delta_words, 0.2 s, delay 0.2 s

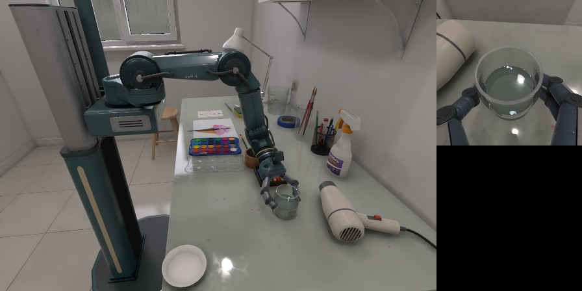R 177 442 471, 26 50 -83, -95 0 -30, 60, tips 0 -37 122, 10 37 123, -10 37 123. Camera 495, -1 49 87, 100 2 0

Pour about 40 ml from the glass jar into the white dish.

R left 39 up 36 near 29 tipaway 1 cw 3 tipright 2 close 15t500537488i500470494m500469493
